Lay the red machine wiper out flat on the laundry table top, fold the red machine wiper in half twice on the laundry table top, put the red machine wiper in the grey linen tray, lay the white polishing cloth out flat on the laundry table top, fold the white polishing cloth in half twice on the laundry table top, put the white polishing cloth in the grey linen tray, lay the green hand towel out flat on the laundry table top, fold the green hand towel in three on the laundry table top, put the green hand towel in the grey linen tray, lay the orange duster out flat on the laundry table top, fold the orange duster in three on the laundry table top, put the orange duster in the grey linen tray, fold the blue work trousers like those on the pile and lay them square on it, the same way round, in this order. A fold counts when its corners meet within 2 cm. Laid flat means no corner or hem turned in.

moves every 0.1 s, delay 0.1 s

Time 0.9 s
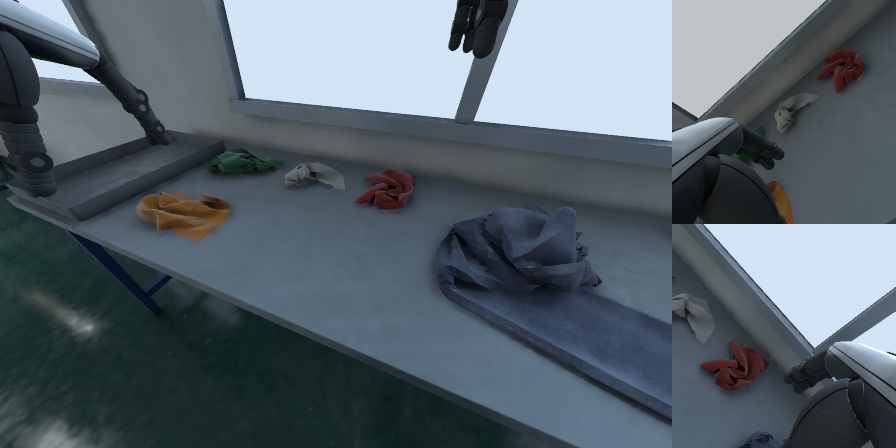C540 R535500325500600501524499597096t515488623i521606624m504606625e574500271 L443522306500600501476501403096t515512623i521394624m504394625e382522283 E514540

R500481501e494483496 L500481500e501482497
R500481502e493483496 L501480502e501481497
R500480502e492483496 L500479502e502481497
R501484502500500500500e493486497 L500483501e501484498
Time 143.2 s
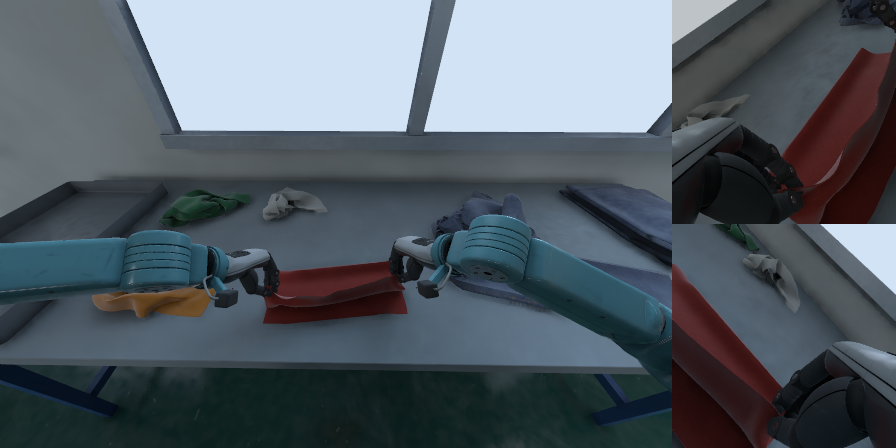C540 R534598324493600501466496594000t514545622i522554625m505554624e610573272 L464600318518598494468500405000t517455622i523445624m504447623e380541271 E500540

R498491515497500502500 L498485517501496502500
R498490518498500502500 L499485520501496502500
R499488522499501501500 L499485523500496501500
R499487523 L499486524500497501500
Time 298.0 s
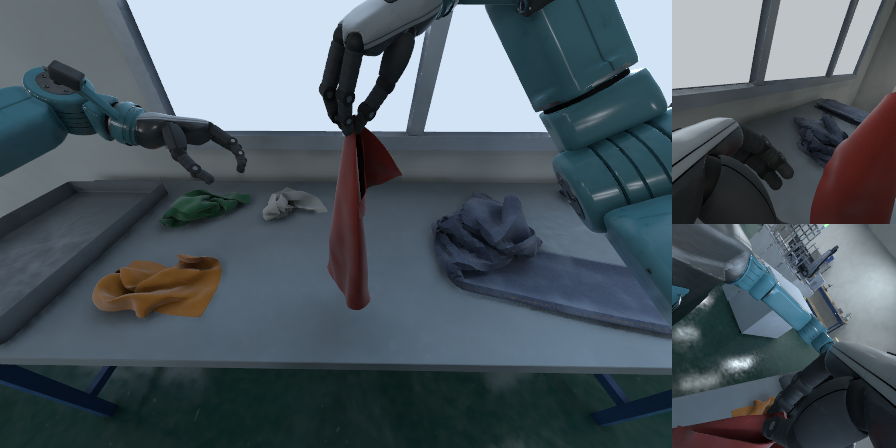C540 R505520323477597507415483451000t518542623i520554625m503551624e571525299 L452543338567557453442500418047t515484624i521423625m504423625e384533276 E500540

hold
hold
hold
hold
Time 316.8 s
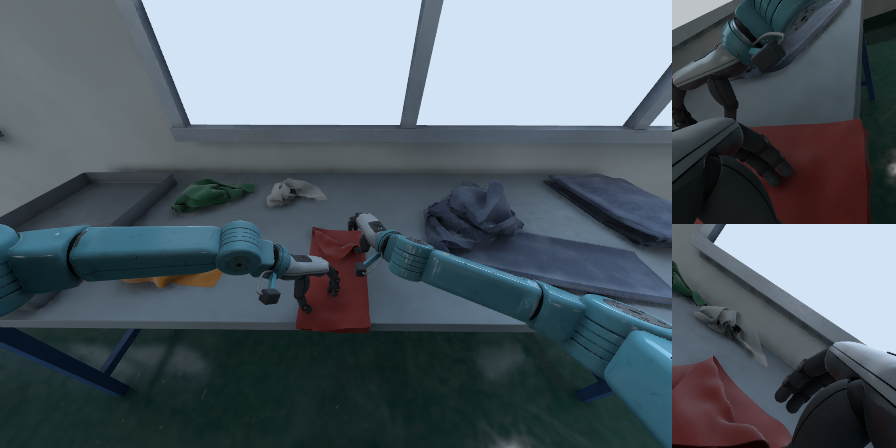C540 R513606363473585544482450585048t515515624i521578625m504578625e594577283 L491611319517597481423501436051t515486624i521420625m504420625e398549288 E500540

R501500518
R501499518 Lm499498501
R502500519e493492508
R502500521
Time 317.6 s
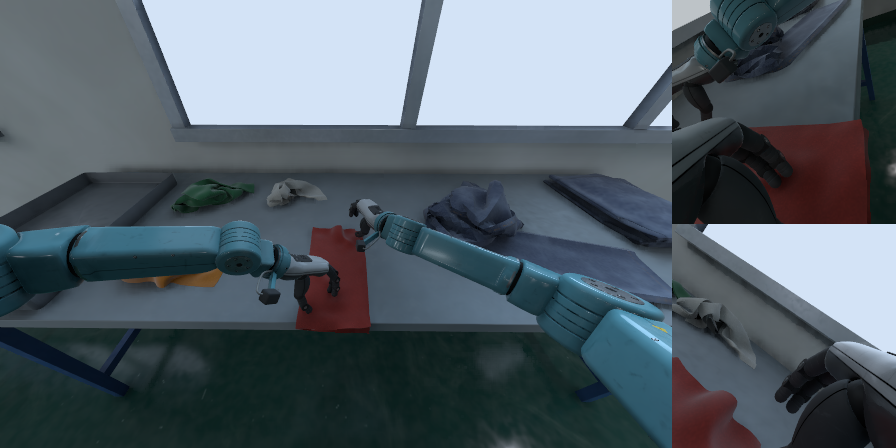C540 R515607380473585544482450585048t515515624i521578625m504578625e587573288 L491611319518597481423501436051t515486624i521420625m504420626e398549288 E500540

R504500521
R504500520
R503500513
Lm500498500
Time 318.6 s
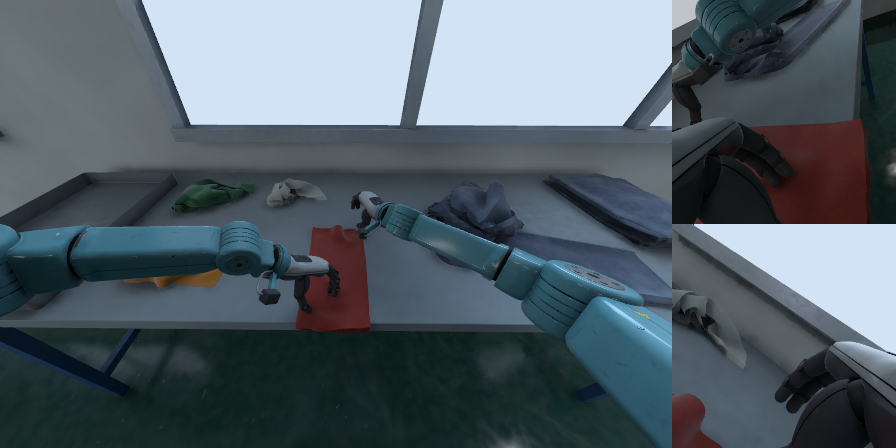C540 R516606388473585545482450585048t515515624i521578625m504578625e582569292 L491611319518597481423501436051t515486624i521420625m504419625e398549288 E500540

R485483500
R481487500500501498500e488491507
R474495499500502496500e478494508
R467501498500503494500e469498507
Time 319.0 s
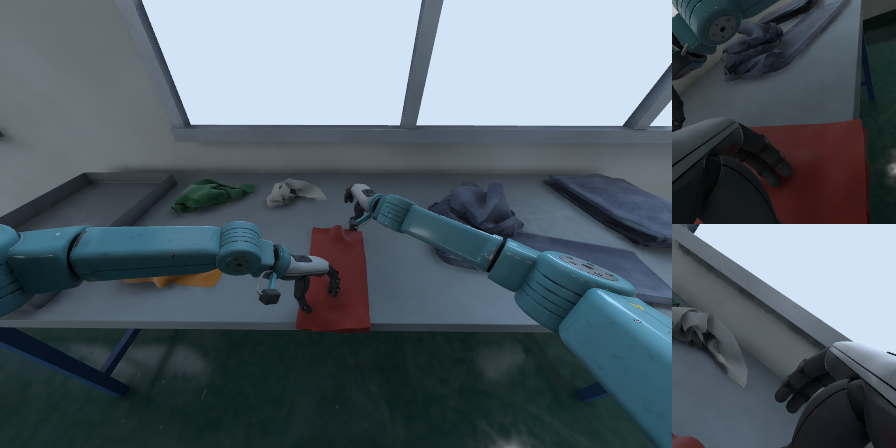C540 R510600388474586545482450585048t515515624i521578625m504578625e578566294 L491611319517597481423501436051t515486624i521420625m504420625e398549288 E500540

R466504496500504493500e465500506
R466503495500504493500 Lm500498502
R466503495500504493500
R472505496500503494500
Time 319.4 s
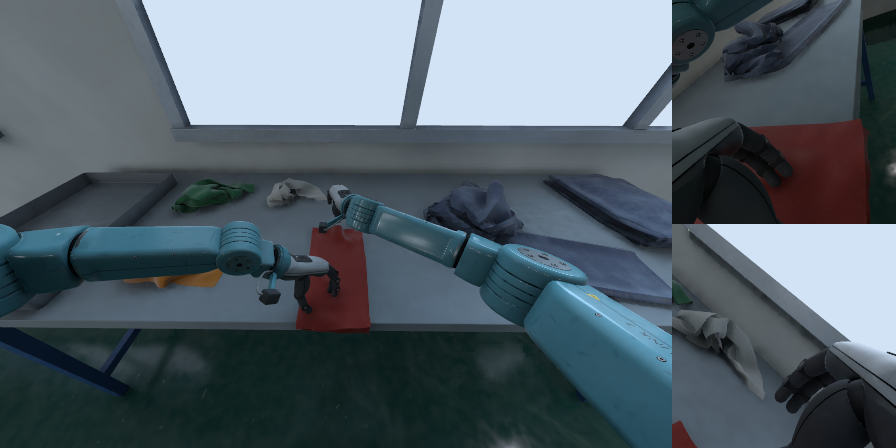C540 R496600386484588546482452586048t515515624i521578625m504578625e565566297 L491611319518597481423501436051t515486624i521420625m504420625e398549288 E500540

R483510497
R493515498 L500505499
R496516498
R500513498500500500500
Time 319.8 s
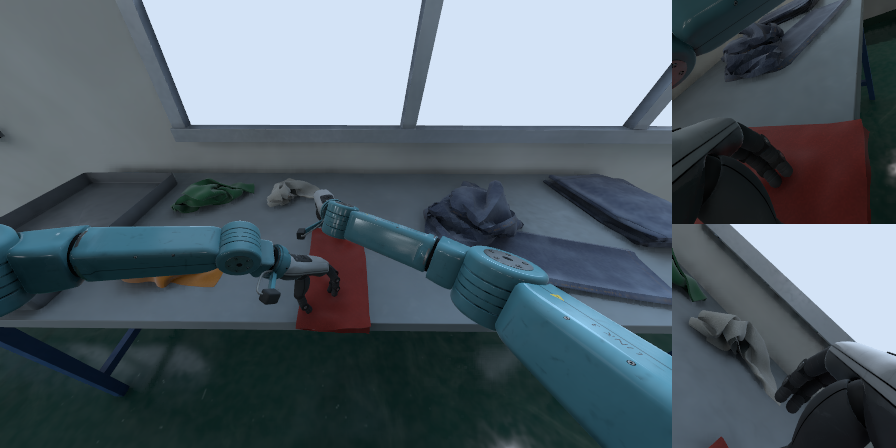C540 R488605385490588546481453586048t515515624i521578625m504578625e554568296 L491611319518597481424501436051t515486624i521420625m504420626e398549288 E500540

R507507498
R513502498
R514500498
R515500498e517499501
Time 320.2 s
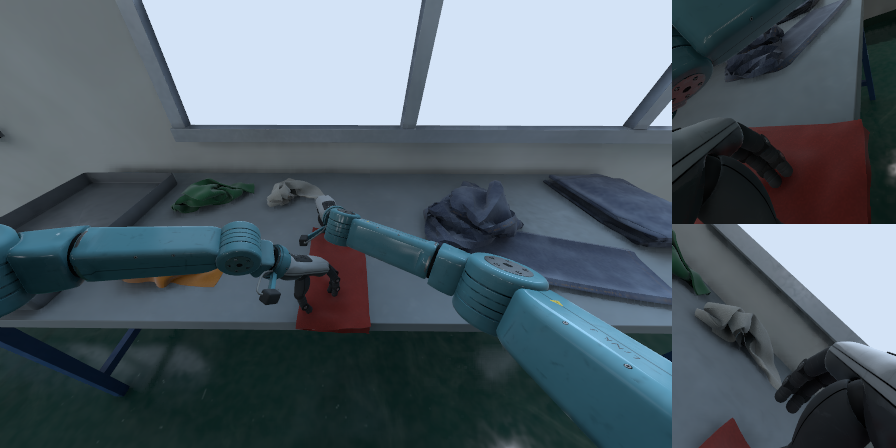C540 R491607384490588546482453586048t515515624i521578625m504578625e559569295 L491611319518597481424502436051t515486624i521420625m504420626e398549288 E500540

R517501499e519498501 Lm499497500
R518501499
R518501498
R518501498
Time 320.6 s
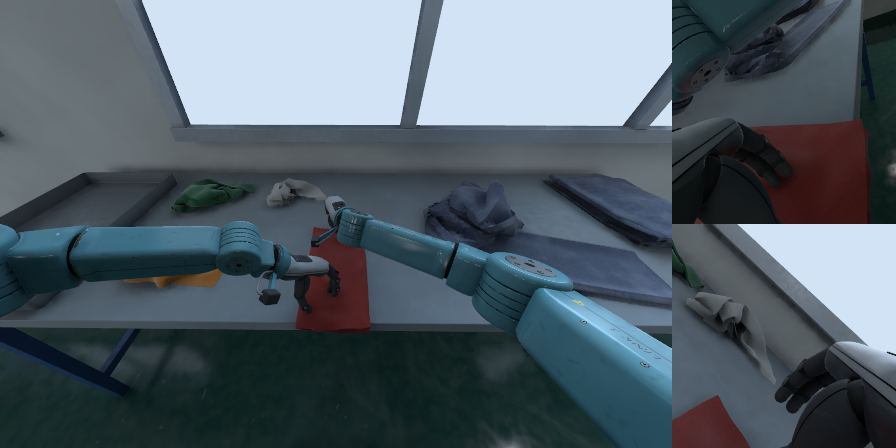C540 R498607383490588546481453586048t515515624i521578625m504578625e567569295 L491611318518597481423501436051t515486624i521420625m504420625e398549288 E500540

R518501498
R518501499
R518501499 Lm500497502
R518501499
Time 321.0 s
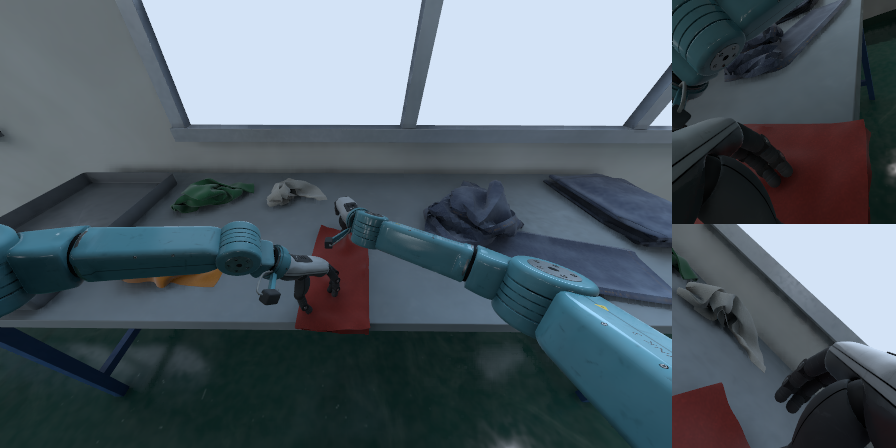C540 R505607382490588546482453586048t515515624i521578625m504578625e572570294 L491611318518597481423501436051t515486624i521420625m504419625e398549288 E500540

R519501499
R518501499
R517501499e515496497
R517501498
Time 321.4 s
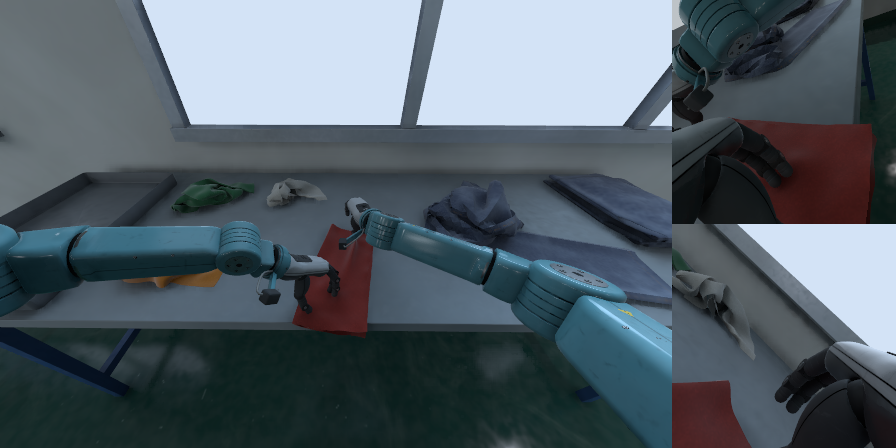C540 R513608381490588546481453586048t515515624i521578625m504578625e579570292 L491611319518597481424501436051t515486624i521420625m504420625e398549288 E500540

R519500498
R518495495
R515486490t500501500
R512480486
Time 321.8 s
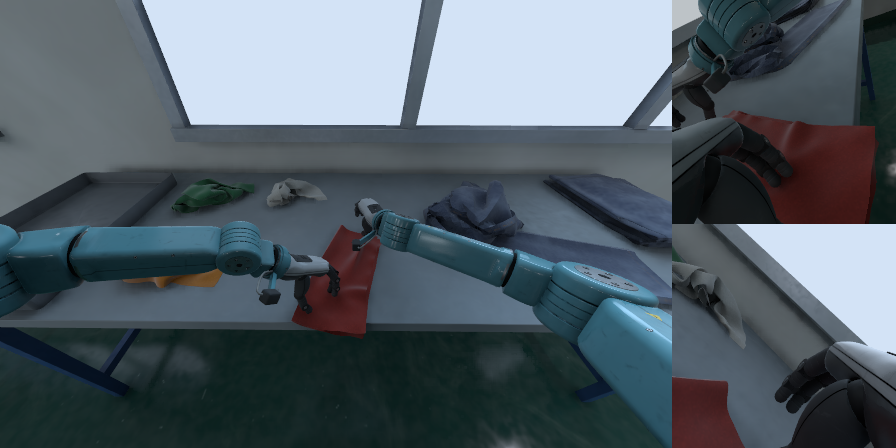C540 R520607380490588546482453586048t515515624i521578625m504578625e586569291 L491611319518597481424502436051t515486624i521420625m504419625e398549288 E500540

R511478484
R508483488
R504492494
R501499499
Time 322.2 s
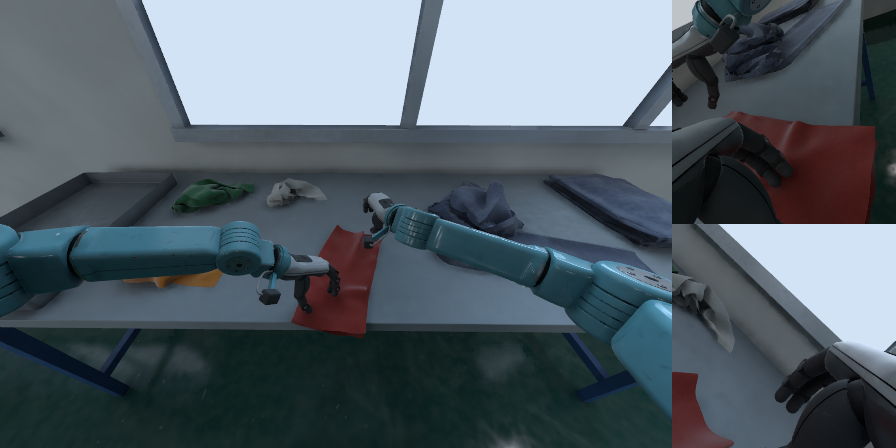C540 R525598374490588546481453586047t515516624i521578625m504578625e595565288 L491611319518597481424501436051t515486624i521420625m504419625e398549288 E500540

Lm499498501
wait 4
R500500501
hold
hold
R500501501
hold
L499503500m500498501
L499496502
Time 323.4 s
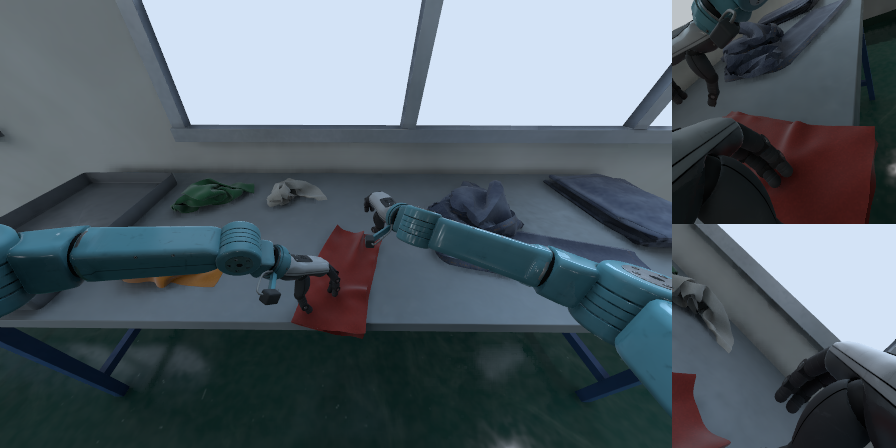C540 R525598374490588546481453586047t515516624i521578625m504578625e594565288 L491611319518597481423502436051t515486624i521420625m504420625e398549288 E500540

L500488504
L501481505
L501481508500499500500t501499500i500502500m500503499
R499501500499497502500 L503488523500495500500t501496500m500502499
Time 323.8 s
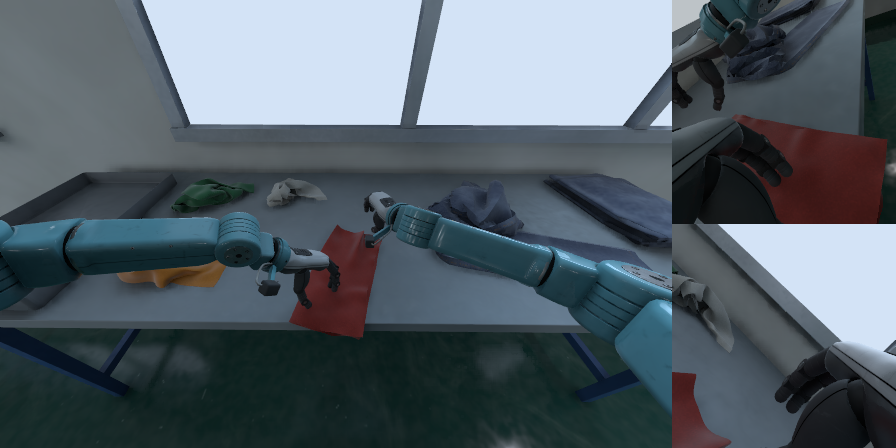C540 R525598374490588546481453586047t515516624i521578625m504578625e594565288 L491606320517597480424500435052t515486624i521420625m504418626e398546288 E500540

R498502501499494504500 L507496539500490499500t500498500m500503499
R499503502498492506500 L509501547501487499500t500498500i500502500e522500513
R499504501498492506500 L509501548501486499500t500491499i500506499m500504499
R498503501498492506500 L509500548502486499500t500497500i500504500m500504500
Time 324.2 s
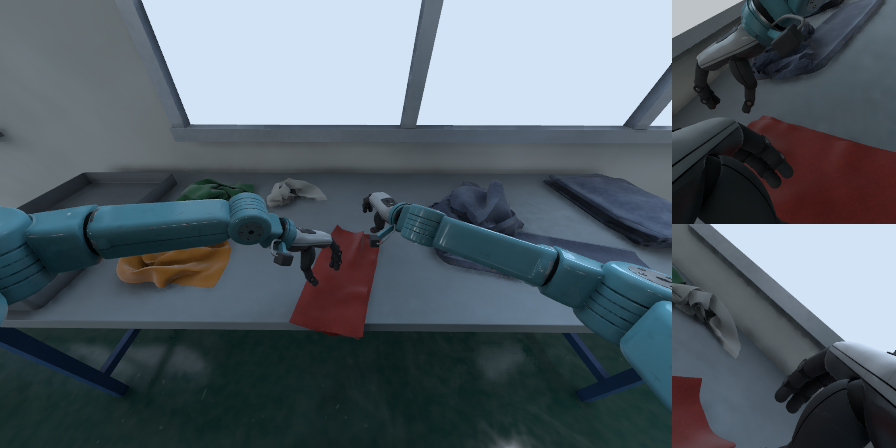C540 R524599374481588543477453585047t515516624i521578625m504578625e597565287 L494604336520596483434501425046t515483624i521423625m504421625e406545293 E500540

R497503501498492506500e504494499 L509501548502486499500t500497500i500504500m500504500
R497503501498492506500e504492500 L510502548502486499500i500502501m500504501
R498503501499492506500 L510502548502487498500t500498500i500501500m500501500
R498503501498492506500 L509502548502487498500t501488498i500507499m500503499
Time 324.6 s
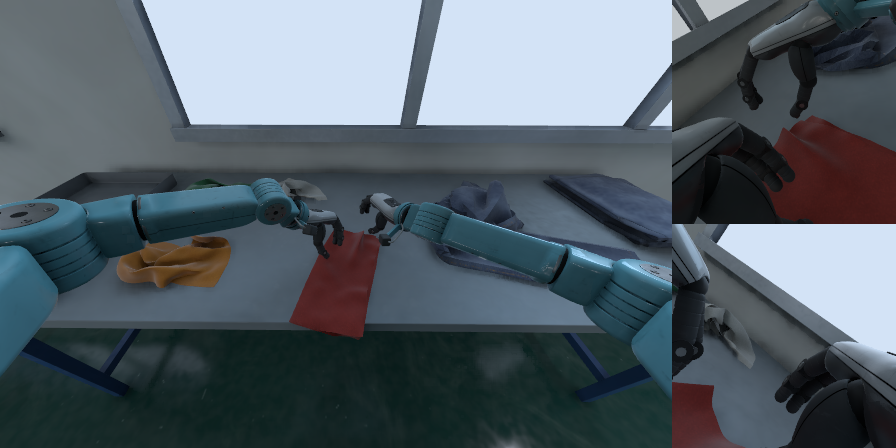C540 R522600374470587538472454584047t515516624i521578625m504578625e598563287 L498604354524596488448503415038t515479624i521427625m504426625e415547296 E500540

R498503502498493505500 L508502545502487499500t500498500i500503500m500504500
R499507501499495503500 L506507529501491500500t500494499i500505499m500504500
R499512500 L503513513501496500500t499504501i500499501m500500501
R498514500 L501516505m500500501e507506500
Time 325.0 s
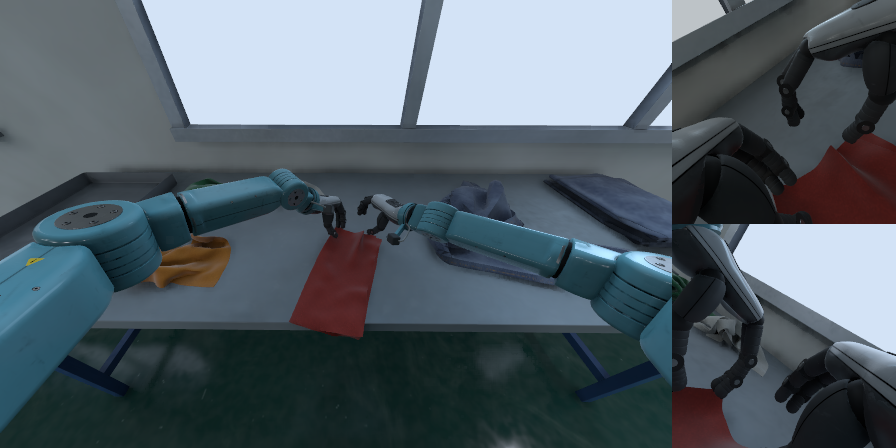C540 R521602375461586533467453582047t515516624i521578625m504578625e598560287 L501605371527596493462504408028t516473623i521432625m504430625e429550299 E500540

R498513500 L500515503
R499509500 L501510502i500499500m500501500
R500506500 L500506500
R500503500 L500505499
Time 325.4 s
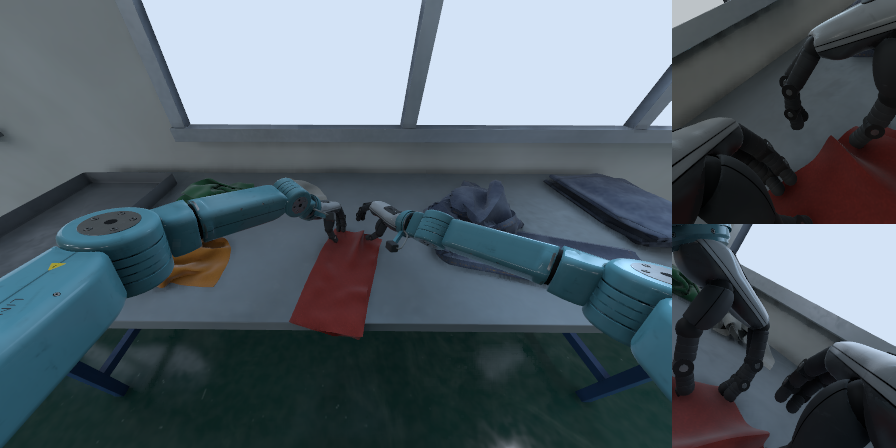C540 R521607375460586533466453582047t515516624i521578625m504578625e597564287 L501611372527596495463505407031t515476624i521430626m504431625e432552299 E500540

R500503500 L500505500
R502502499 L500505500
R504501499
R506501498 Lm500498501
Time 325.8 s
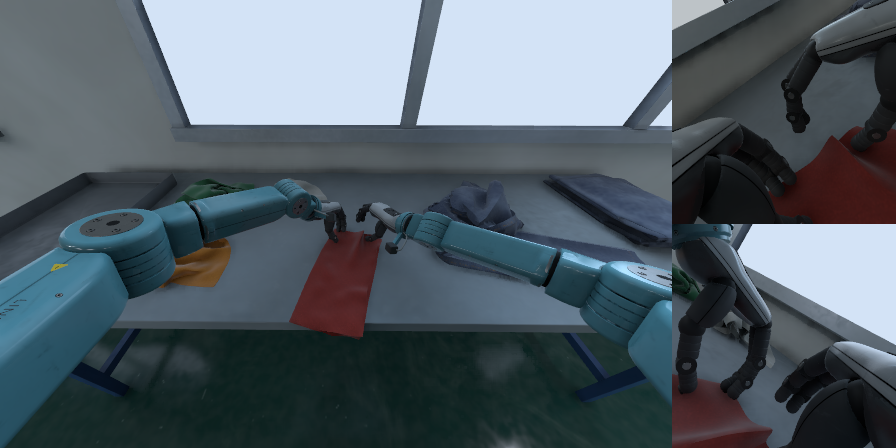C540 R521608374460586533466453582047t515516624i521578625m504578625e597564287 L502611373527596495463506407031t515476624i521430626m504431625e432553300 E500540

R506500498
R506500499
R506500499
R506501499 Lm500497501
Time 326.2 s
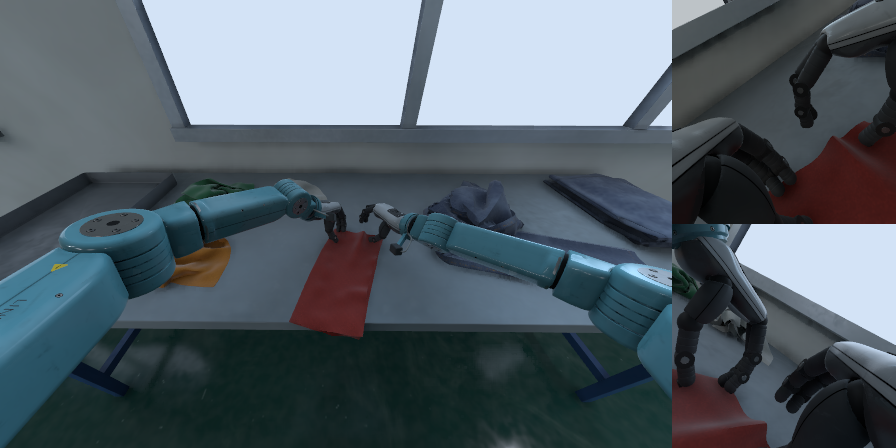C540 R524608374461586533466453582046t515517624i521578625m504578625e599564286 L501611373527596495463506407031t515476624i521430626m504431625e432553300 E500540

R506501499
hold
hold
Rt500499500 Lt500500501
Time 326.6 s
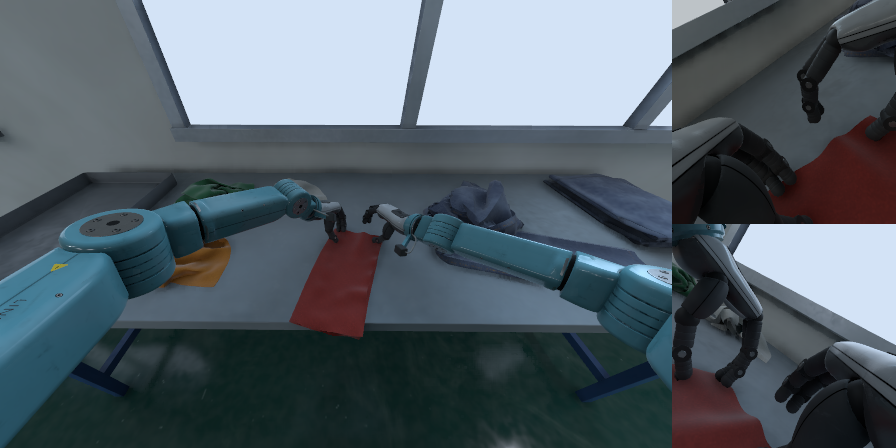C540 R526608373460586533466453582046t515517624i521578625m504578625e600564285 L501611373527596495463506407031t515476625i521430626m504430625e432553300 E500540

hold
Rt499499501 L500505499m499497502
hold
Rt499499501
R500501500t499498500 Lm500497501
L499500498t500503500i500497500m500494501
L497491497t500504500
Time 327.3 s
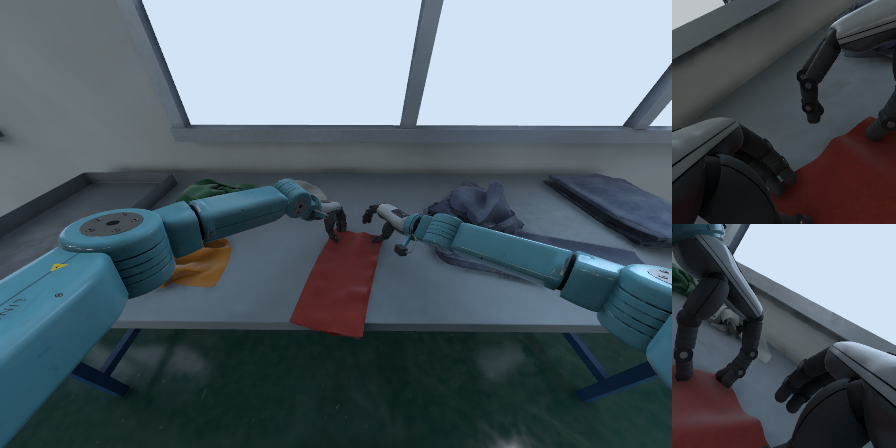C540 R526608373460586533466453582046t515517625i521578625m504578625e600564285 L502611373527596495463506407031t515476625i521430626m504430625e432553300 E500540

L496481496t500505499i500497500m500493500
L495475495t500504499i500497500m500497499
L493482487501500500500i500497500m500499499
L488493472504500499500t500504500i500496500m500499500
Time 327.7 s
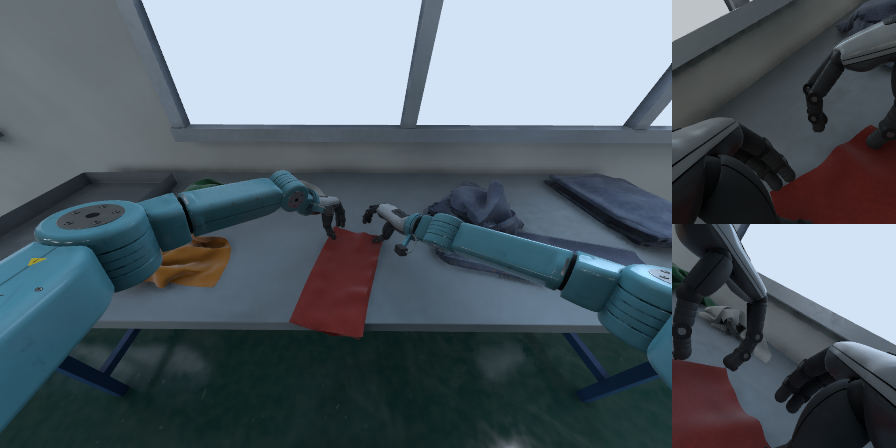C540 R526608373460586533466453582047t515516625i521578625m504578625e600564285 L500603370527596495463506407042t515481624i521426626m504423625e425548299 E500540

Rt500498500 L485502460506499499500t500505500i500495500m500497500
L485504455507499498500e457500485
L487504455507499498500t500504500i500496500m500496500
Rt500497500 L486504456507500499500t500504500i500496500m500496500
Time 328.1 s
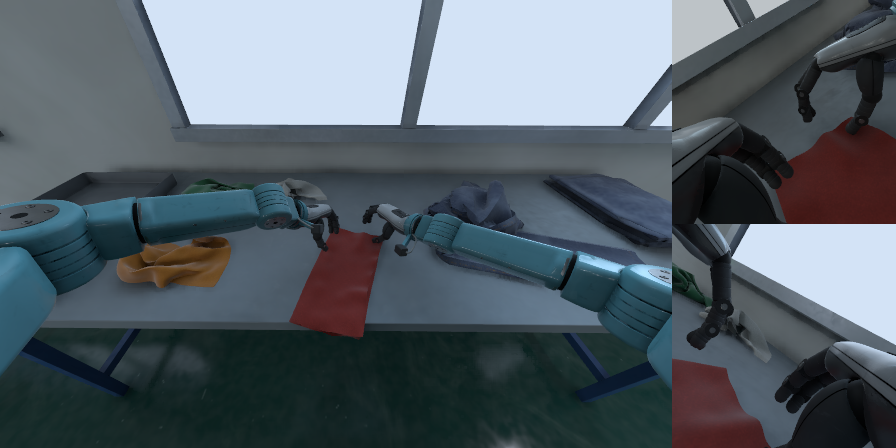C540 R526608373460586533466453582047t515516625i521578625m504578625e600564285 L494604354529596505464515408050t515486624i521421626m504420625e407548293 E500540

Rt499497500 L486503456507500499500t500504500i500496500m500496500
L486503456507499498500t500504500i500496500m500496500
L486504456507499498500t500504500i500496500m500497500e473516477
L485504457507499499500t500505500i500496500m500496500e475514477
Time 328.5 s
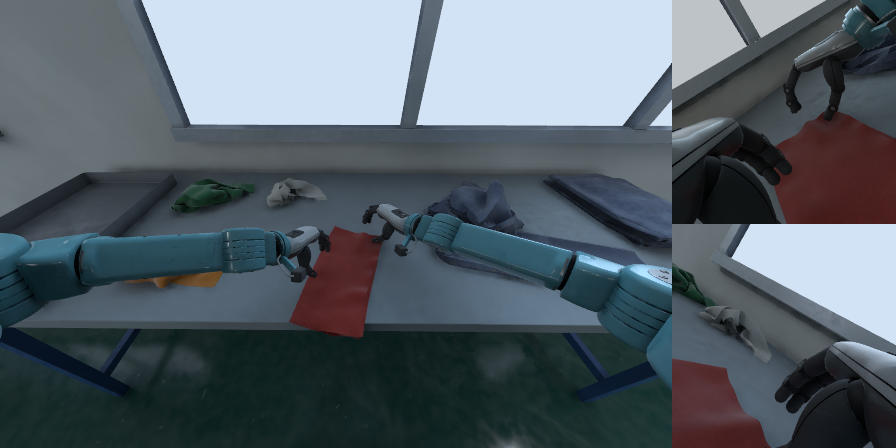C540 R526608373460586533466453582047t515516624i521578625m504578625e600564285 L489604339531594514466525409059t515490624i521416626m504416625e397554286 E500540

L485504457507500499500i500496500m500496500e477514476
L485505456507500499500t500505500i500496500m500495500e479515474
L486504456507499499500i500496500e481515474
L487503456507499498500t501505500i500496500m500496500e483515473
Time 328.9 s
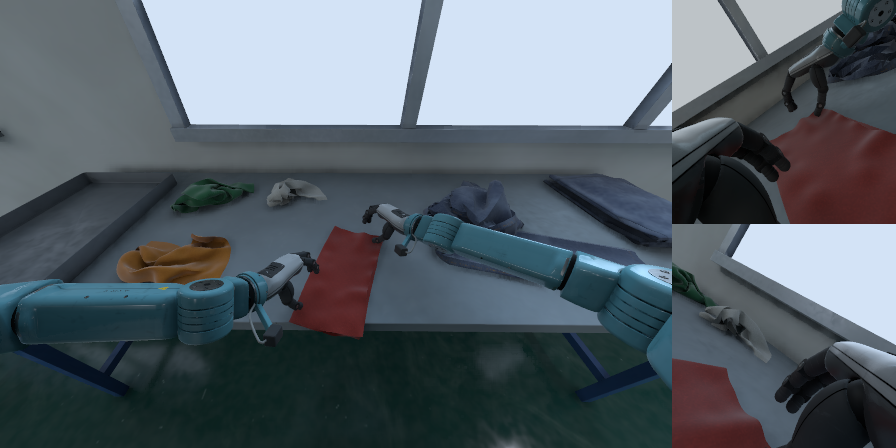C540 R526608373460586533466453582047t515516624i521578625m504578625e600564285 L482606320532591525467535412069t515495624i521411626m504411625e387560276 E500540

L490507466505499499500
L494514481t500502500
L499520492
L500521497
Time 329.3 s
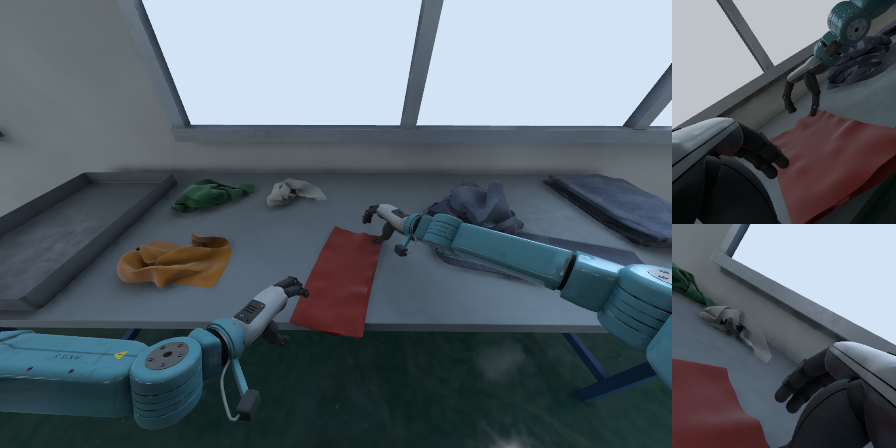C540 R526608373460586533466453582047t515516624i521578625m504578625e600564285 L478610306533589532469542415077t515500624i521407626m504407625e382567266 E500540

L500517498
L500511499
R501502500 L500506500
L500504501
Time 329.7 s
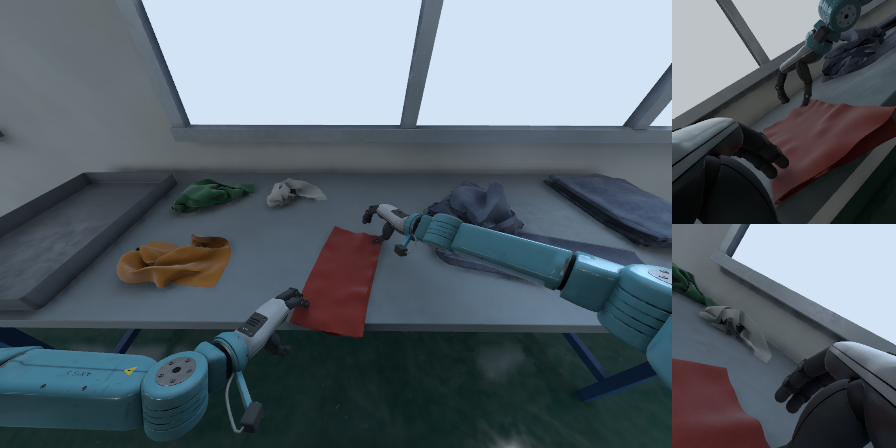C540 R526608373461586533466453582047t515516624i521578625m504578625e600564285 L478616306533589532469542415078t515500624i521407626m504407625e382570265 E500540

R498502501 L501503498
R494502502 L503502494
R491502503 L505502491
R490502503 L506502491m501501500
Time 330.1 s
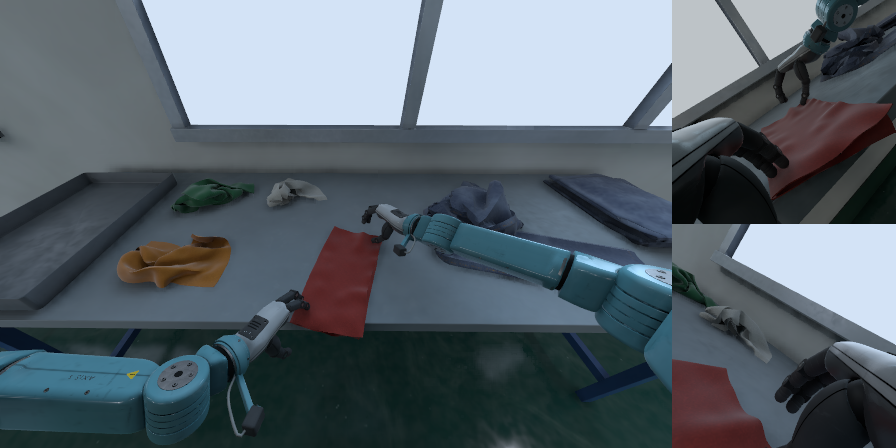C540 R524608373461586533466453582047t515516624i521578625m504578625e599564286 L479617304533589532469542415078t515500624i521407626m504406625e383572265 E500540

R490502503t500497500 L506501491
R489503503 L506501491e504503504
R491503502 L505501493m500503500
hold
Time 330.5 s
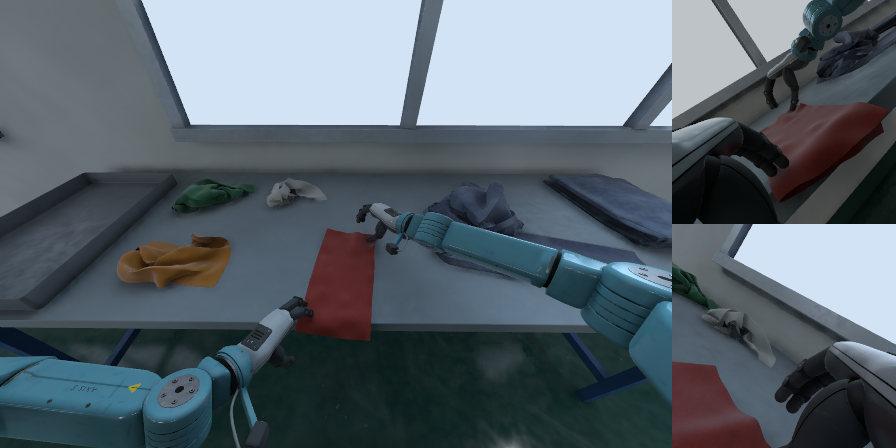C540 R521608374460586533466453582047t515516624i521578625m504578625e596565287 L481617301533589532469542415079t515500624i521407626m505405625e385573265 E500540

R498497500t500495500i500501500m500501500 L501499500501501499500t500496500i500503500m500506500
R499488500 L501494501504501498500t500493500m500502500
R499480500t500494500i500502500m500502500 L501491502507500497500t500498500i500501500m500502500
R500478499t500499500 L502489503508500496500t500496500i500504500m500505500
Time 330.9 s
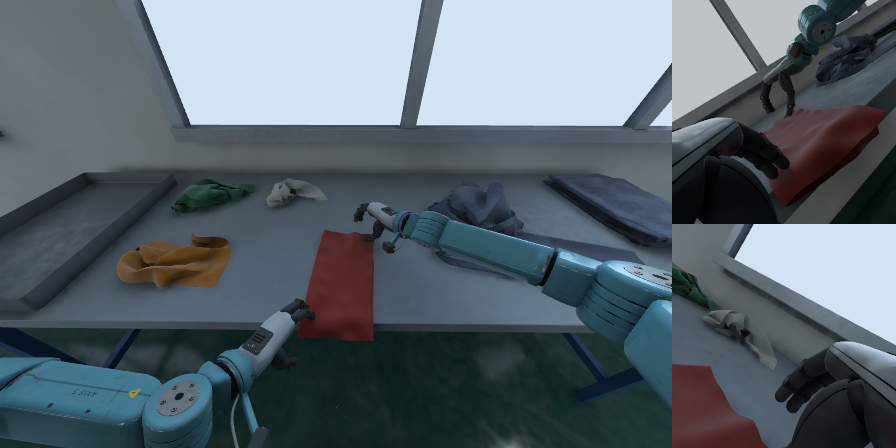C540 R519605374461586533466453582052t515512624i521579625m504579625e597563288 L482615300535587535469546417071t515495624i521410626m505409625e385574265 E500540

R500483487501499502500t500501500 L501492502506502495500t500496500
R499492467502498504500e522511482 L500496500504503495500i500504500m500505500
R499498452503497505500t500502500e527521472 L500498499503504495500t500499500i500499500m499500500
R499499447504497506500e526524468 L501498498503505495500t500493500i500504500m500502500
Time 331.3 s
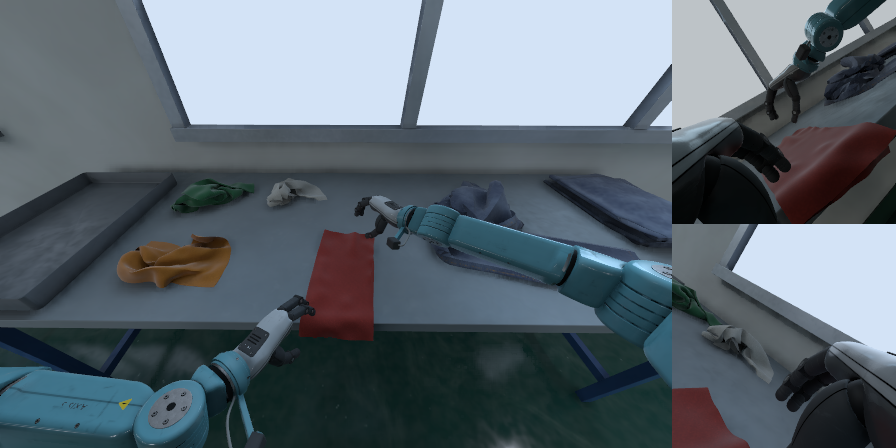C540 R519600365457584534467450580053t515512624i521580625m504580625e604566281 L483612301542581541471555422063t515492624i521414626m504414625e382574261 E500540

R498499447504496506500e523523467 L500499498502505494500t500498500i500502500m500502500
R497500448503496506500e519522466 L500499498502505494500t500497500
R497500449503496506500e516519466 L500499498502505494500t500492500i500505500m500504500
R498499449504496506500e515517466 L500499498502504495500t500499500i499500500m500501500
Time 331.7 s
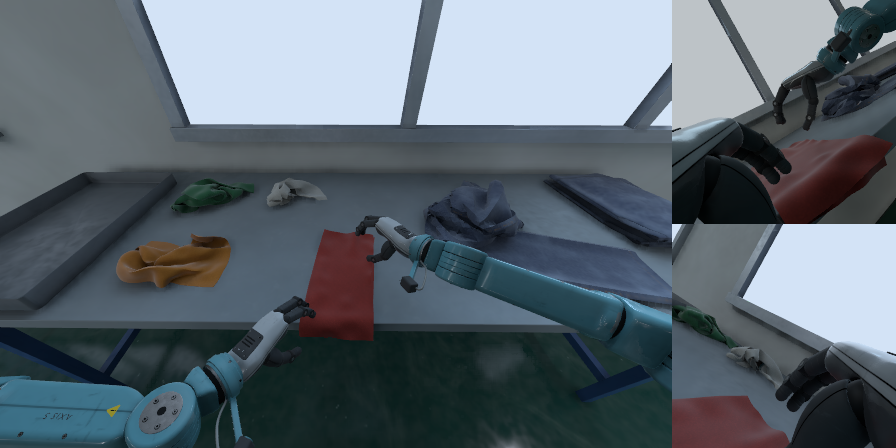C540 R518599346450579536467444576052t515513624i521580625m504580625e611573270 L483611300550577540470559425058t515488624i521416626m504416625e380573259 E500540

R498499449504496506500e514516465 L500500497502504495500t500496500i500503500m500502500
R497499449503496506500e512515463 L500499498502505495500t500503500i500501500
R497499448503496506500e510513461 L500499498502505494500t500499500i500501500
R497499448503496506500 L500499498502505494500t500502500i500501500m500502500
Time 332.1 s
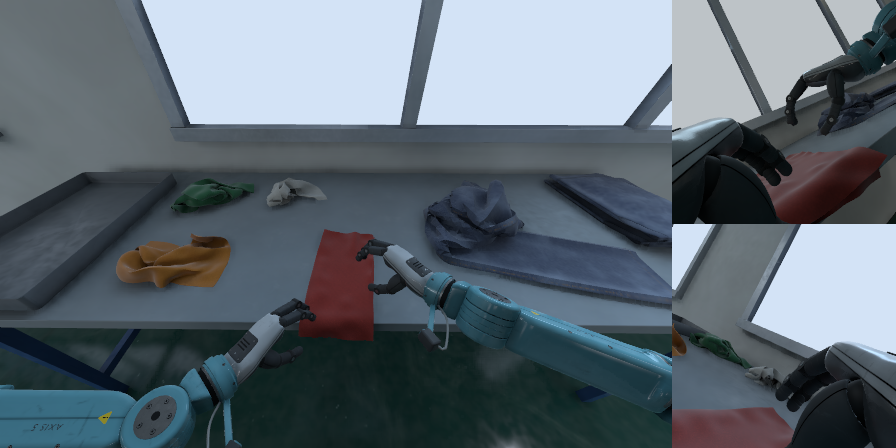C540 R517598322440571537468437571052t515513624i521580625m504580625e618581251 L483611299559571539469564430052t515485624i521419626m504418625e378572255 E500540

R497505455503497505500 L500501497502504496500
R497514465 L500503498
R497520472 L501506498
R496522474 L502507499
